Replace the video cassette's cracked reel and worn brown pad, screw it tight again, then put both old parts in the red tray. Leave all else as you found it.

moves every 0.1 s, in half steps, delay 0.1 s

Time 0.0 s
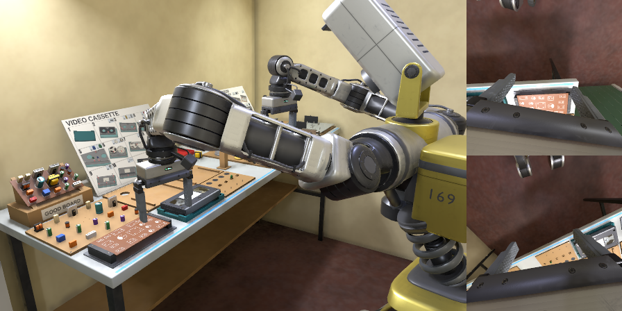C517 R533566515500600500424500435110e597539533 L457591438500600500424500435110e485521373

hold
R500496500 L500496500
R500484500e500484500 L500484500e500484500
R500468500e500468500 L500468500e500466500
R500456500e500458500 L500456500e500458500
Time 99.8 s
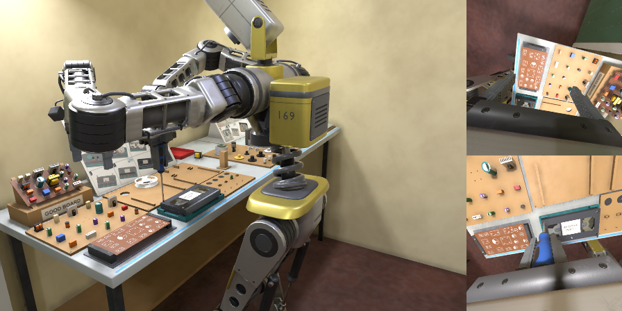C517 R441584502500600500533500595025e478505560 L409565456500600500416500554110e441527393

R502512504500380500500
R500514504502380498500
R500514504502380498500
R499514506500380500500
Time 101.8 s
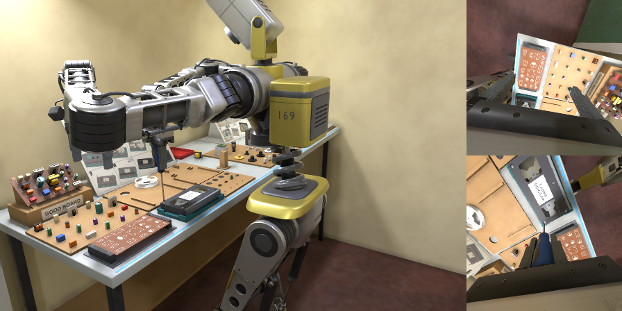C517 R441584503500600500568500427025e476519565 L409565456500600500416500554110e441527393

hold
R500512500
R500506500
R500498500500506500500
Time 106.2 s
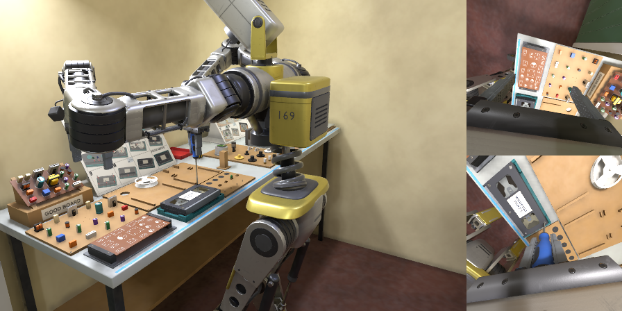C517 R465585538500600499421501561025e499502595 L409565456500600500416500554110e441527393

R498518504502380500500e495520505
R496518503500380500500e495522505
R495518505500382500500e497520506
R498518504500382502500e498518504
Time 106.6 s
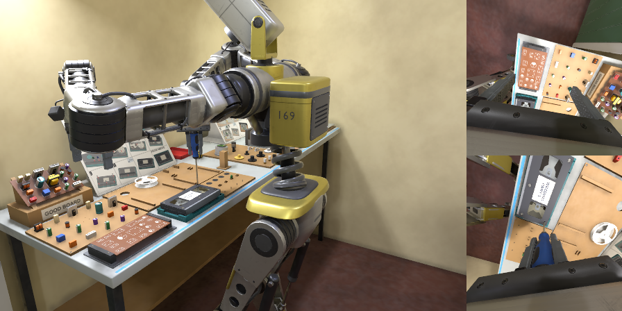C517 R464585538502600499403501477025e498505596 L409565456500600500416500554110e441527393

R498518504500380504500e498518504
R498518504500380502500e498518504
R496518502500380502500e497522506
R498518502500380502500e496518502
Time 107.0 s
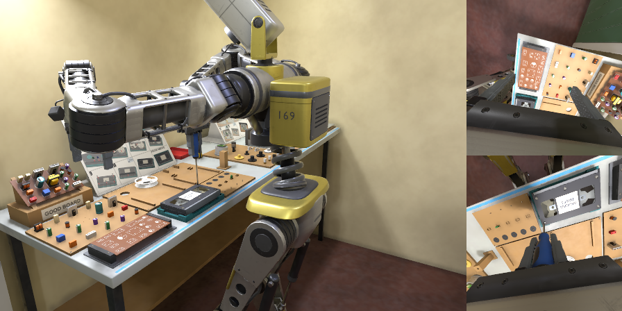C517 R464585538502600500458501409025e498508597 L409565456500600500416500554110e441527393

R498518500500382504500e498518504
R498518500500382504500e498516502
R498518500498380502500e498516502
R498518500498388502500e498516502
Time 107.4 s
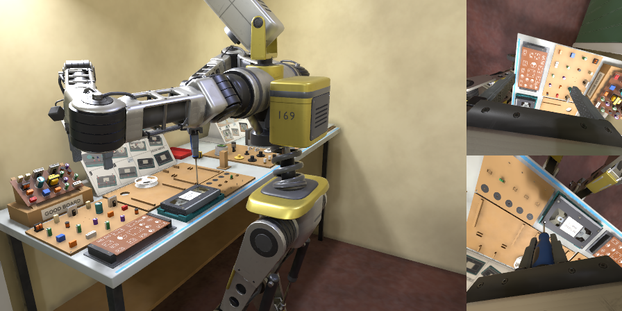C517 R464585538501600500544500410025e498509597 L409565456500600500416500554110e441527393

R500518500500430502500
R500518500500474502500
hold
hold
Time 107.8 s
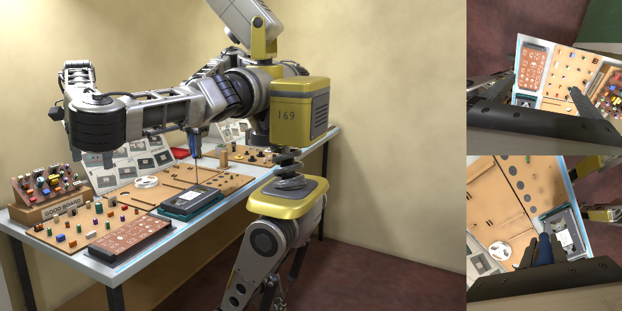C517 R464585538501600501569500428025e498509597 L409565456500600500416500554110e441527393

R498508502
R498498502498506502500
R498496502500548502500
R500496502500592500500
R502500502500612500500
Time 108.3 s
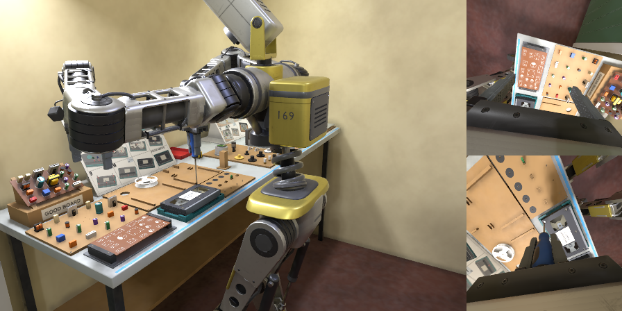C517 R464584538500600500548500413025e498509598 L409565456500600500416500554110e441527393

R500500504500616500500e502488498
R500500502500616500500
R502500500500618500500e501482494
R504500500500618500500
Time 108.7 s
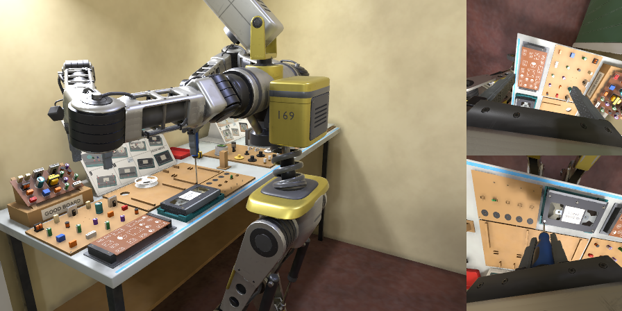C517 R464584539500600500463500407025e499506597 L409565456500600500416500554110e441527393

R502498500500616500500
R502500500500616500500
R502502500500616500500e501484494
R502500500500616500500
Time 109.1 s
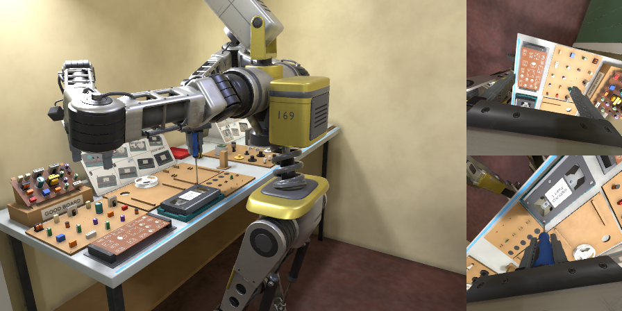C517 R464584539500600500404500471025e499503596 L409565456500600500416500554110e441527393

R500500500500616500500
R502500500500616500500
R502500500502618500500e499478488
R500500498502618500500
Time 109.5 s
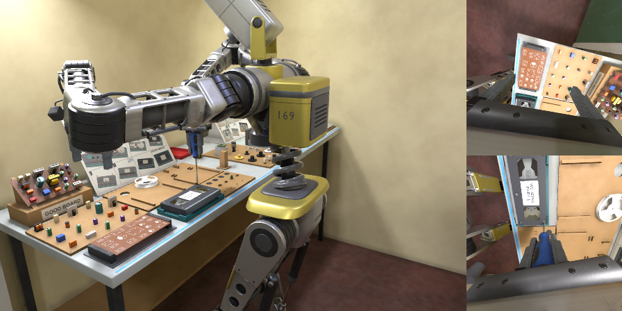C517 R465584539500600500418500557025e499499594 L409565456500600500416500554110e441527393

R500500498500616500500
R500500498500616500500e499478488
R500500498500616500500
R500500498500616500500
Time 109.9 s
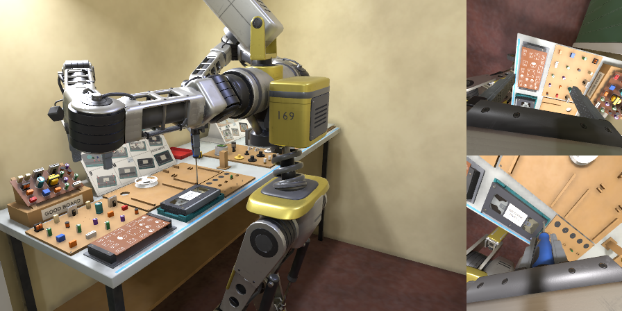C517 R465585538500600500482500598025e499496592 L409565456500600500416500554110e440527393

R500500498500616500500
R500500498500616500500e499472478
R500500498502618500500
R500500498502618500500
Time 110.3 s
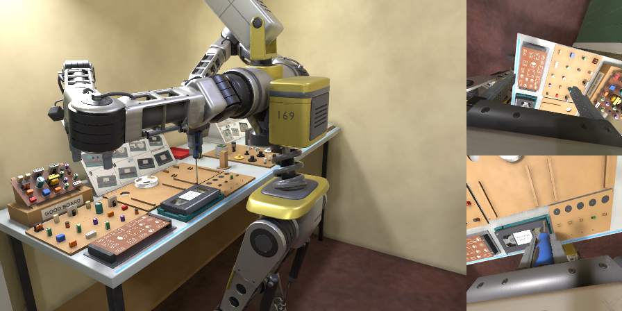C517 R465585538500600500573500568025e498489587 L409565456500600500416500554110e440527393

R498502500500608500500
R498506500500566500500
R498512502500514500500
R500514502500454500500
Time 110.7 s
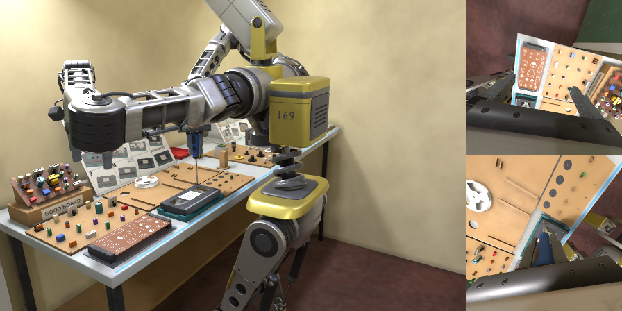C517 R465585538500600501599500512025e498486584 L409565456500600500416500554110e441527393

R500514502498406500500
R502514502498384500500
R502514502498380500500e498528520
R502514502500380500500
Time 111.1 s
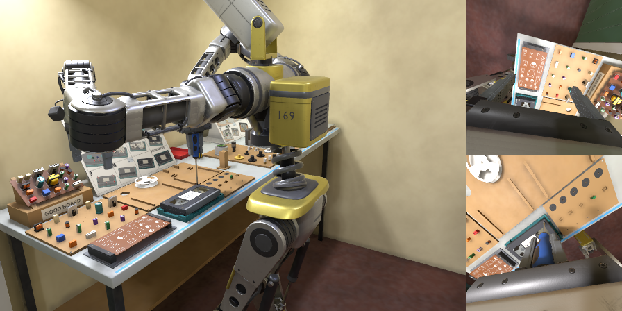C517 R465585538501600500569499572025e498491588 L409565456500600500416500554110e441527393

R502514502500380500500
R502514504498380500500
R502514504498380500500
R502514504498380500500e499524512
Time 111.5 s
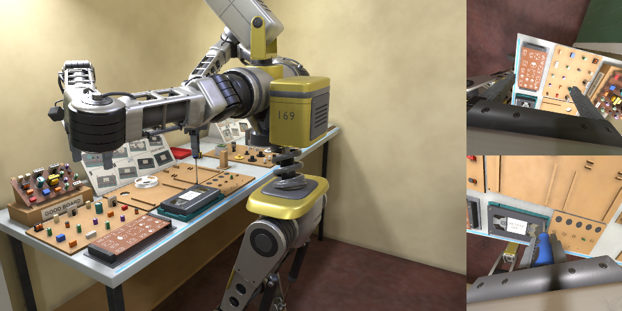C517 R465585538500600500487500599025e498497592 L409565456500600500416500554110e441527393

R500514504500380500500
R500514504500382500500
R500512504500382498500
R500512504500380500500e497520506
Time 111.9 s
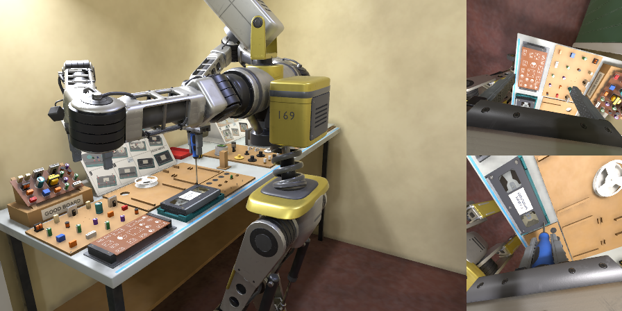C517 R465585538500600500414500552025e499501595 L409565456500600500416500554110e441527393

R500514504500380500500
R498512504502380500500
R498512504502380500500
R498512504502382500500e496518503
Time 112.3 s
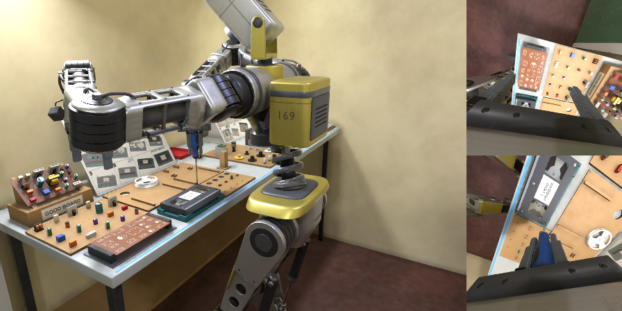C517 R464585538500600499406500465025e499504596 L409565456500600500416500554110e441527393

R498512504502382500500e496514502
R498512502502380500500e496516502
R498512502502380500500e496516502
R498512502500380502500e498516504
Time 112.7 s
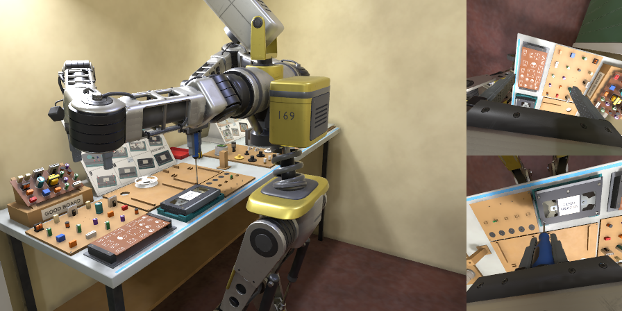C517 R464585538501600500469500405025e498506597 L409565456500600500416500554110e441527393

R500512502500380502500e498516504
R500512502500380502500e498514502
R498512500502388502500
R498512502502430502500
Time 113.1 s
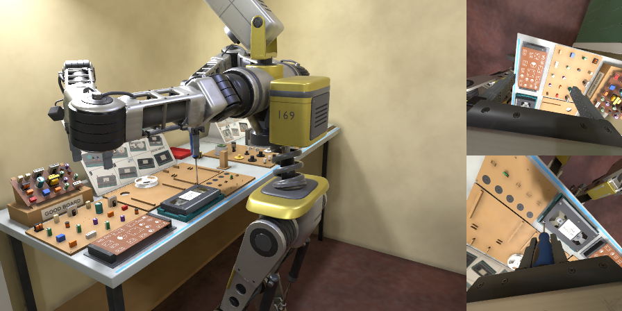C517 R464585538501600500554499416025e498508597 L409565456500600500416500554110e441527393

R498512502
hold
R498512502500498502500
hold
hold
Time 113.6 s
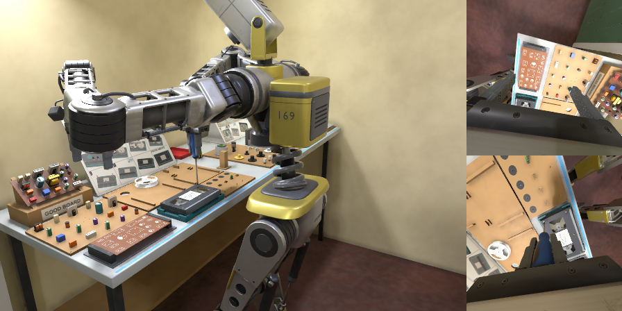C517 R464585538501600500570499428025e498509597 L409565456500600500416500554110e441527393

R500504502
R500498502500506502500
R498496502502548500500
R498496500502592500500
R500500500500612500500e500486496
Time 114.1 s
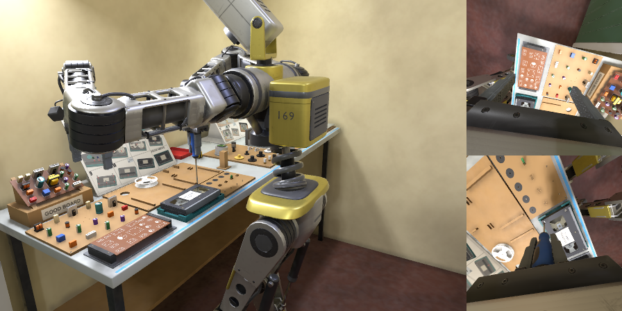C517 R464584538501600500549500413025e498508597 L409565456500600500416500554110e440527393

R500500502500616500500
R500500504500616500500
R500500502500618502500e502486496
R502500502500618500500
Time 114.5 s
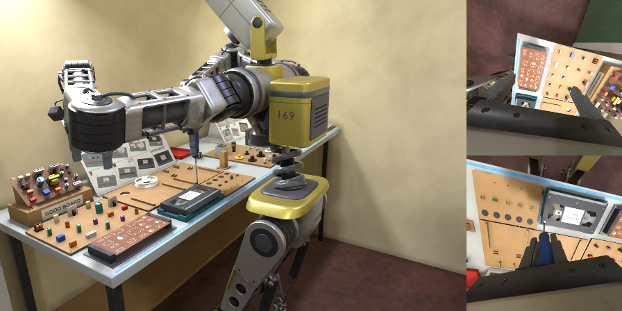C517 R464584538500600500463500407025e499505597 L409565456500600500416500554110e441527393

R502500502500616500500
R502500502500616500500e501482492
R502500500500616500500
R502500500500616500500
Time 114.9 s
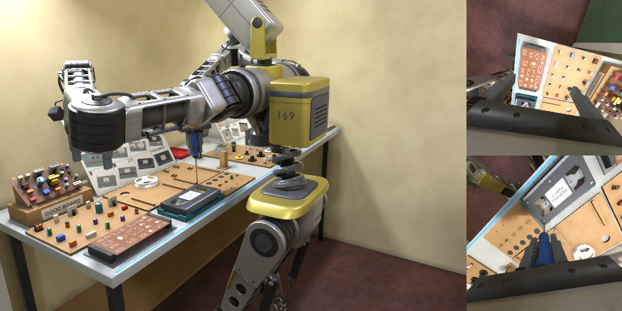C517 R464584539500600500404500471025e499501595 L409565456500600500416500554110e441527393

R502500500500616500500
R502500500500616500500e499478488
R502500498500616500500
R502500498500618500500
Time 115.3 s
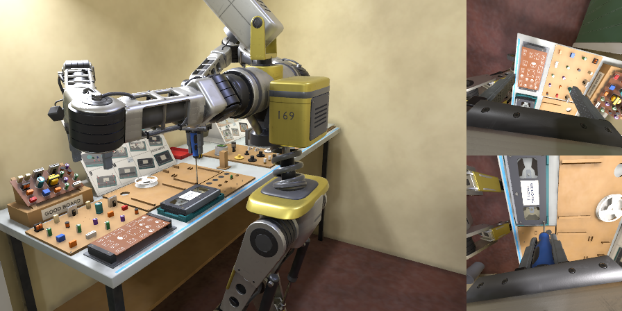C517 R465584539500600500417500556025e499497593 L409565456500600500416500554110e441526393

R500500498502618500500
R500500498500616500500e498474482
R500500498500616500500
R500500498500616500500
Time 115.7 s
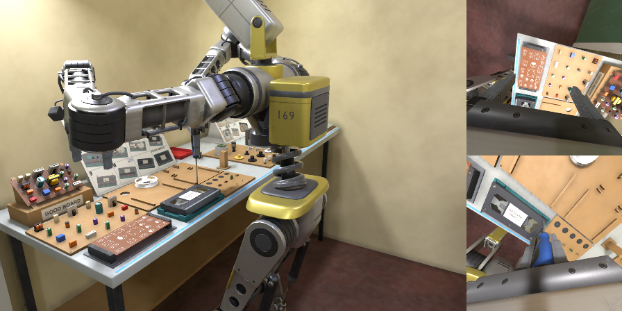C517 R465585538500600500492500600025e499492590 L409565456500600500416500554110e441526393

R500498498500616500500
R500498498500616500500e499472474
R498500498500616500500
R498500500500618500500
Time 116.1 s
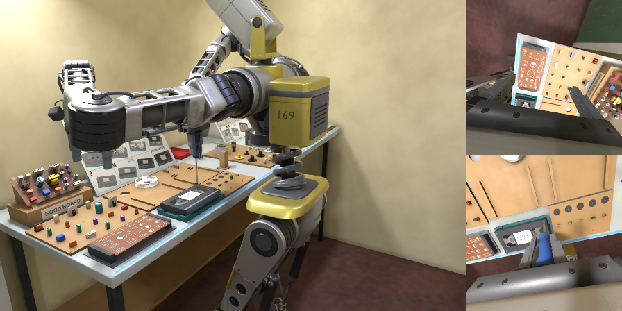C517 R465584538500600500573500569025e499486585 L409565456500600500416500554110e441526393

R500500500500610498500
R500506500500566498500
R498512500500514500500
R500512502500454500500
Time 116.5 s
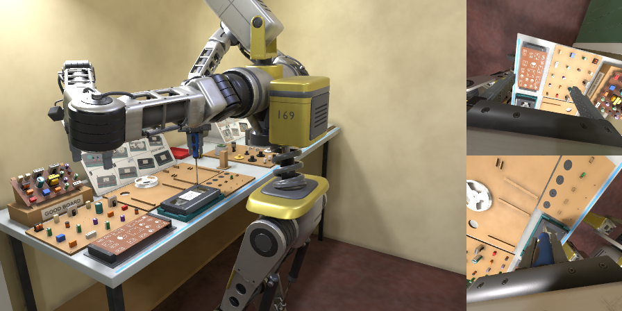C517 R464585538501600500599499513025e498483581 L409565456500600500416500554110e441526393

R502514502500404500500
R502514502500384500500
R502514502498382500500e499530526
R502514504498382500500e499528522
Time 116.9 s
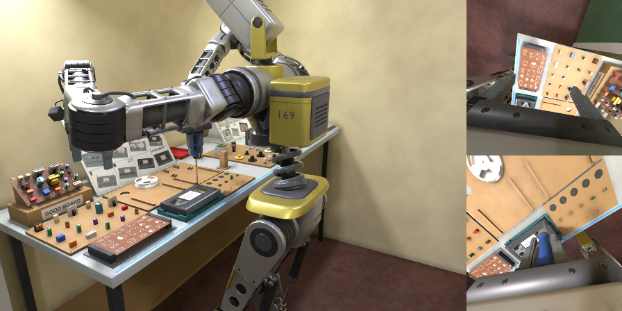C517 R465585538500600501569499573025e498488586 L409565456500600500416500554110e441526393

R502514502498380500500
R502514502500380500500
R502514504500380500500
R502514504498380500500e500528518
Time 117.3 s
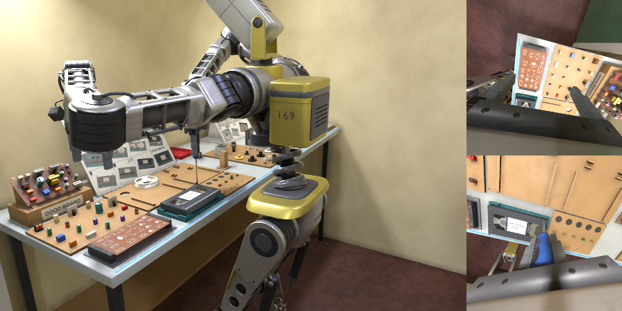C517 R465585538500600501498499600025e498492589 L409565456500600500416500554110e441527393

R502514504498380498500e498526514
R500514504500380498500e497526512
R500514504500380500500e497526512
R500514504500380500500
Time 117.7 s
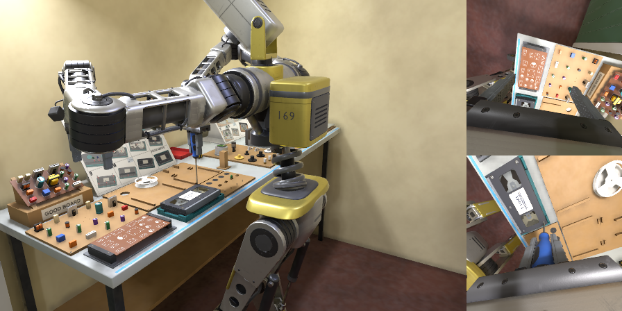C517 R464585538500600500414500551025e499498594 L409565456500600500416500554110e441527393

R500514504500380500500
R500514504502382500500
R498514502502382500500e495520505
R498514504502380500500e496518503
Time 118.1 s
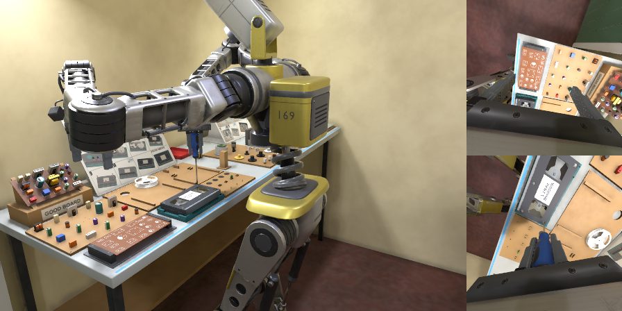C517 R464585538500600499406500465025e499502596 L409565456500600500416500554110e441526393

R498516504502380500500e496518503
R498514502502380500500e496518503
R498514502502380500500e496518503
R500514502500380500500e497520506
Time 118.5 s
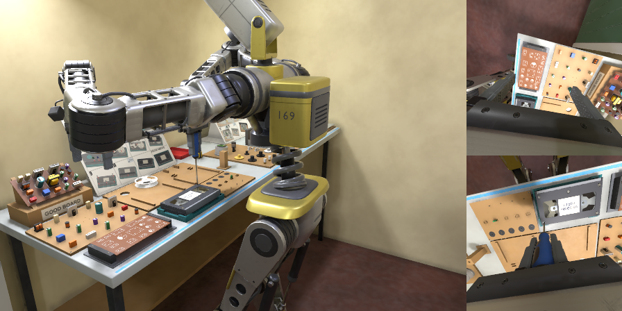C517 R464585538501600500459500409025e498504596 L409565456500600500416500554110e441527393

R500514502500382502500e498518504
R500514502500382502500e498516504
R500514502500388502500e498514502
R500514502500430502500e498514502
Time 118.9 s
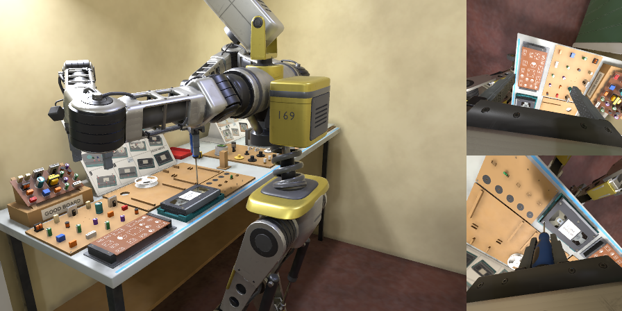C517 R464585538501600500555499416025e498507597 L409565456500600500416500554110e441526393

R500514502500474502500
hold
R498514502
R498512502
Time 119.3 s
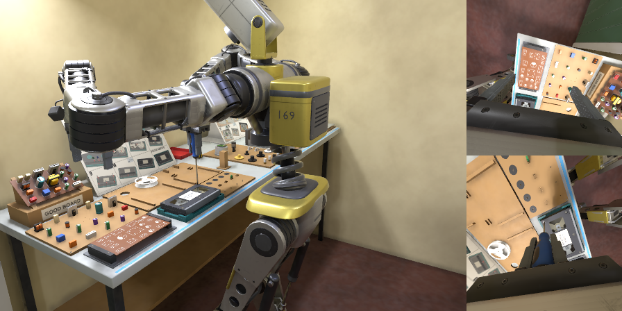C517 R464585538501600500570499429025e498507597 L409565456500600500416500554110e441526393

R498504502
R498498502500508502500
R498496502502548502500
R498496502502592500500
R500498502500612500500e501486494
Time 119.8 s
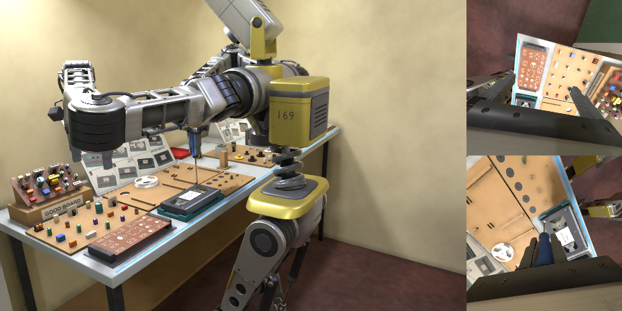C517 R464584538500600500550500413025e498506597 L409565456500600500416500554110e441526393

R500500502500616500500
R502500500500616500500
R502500502500618500500e501484494
R502500502500618500500
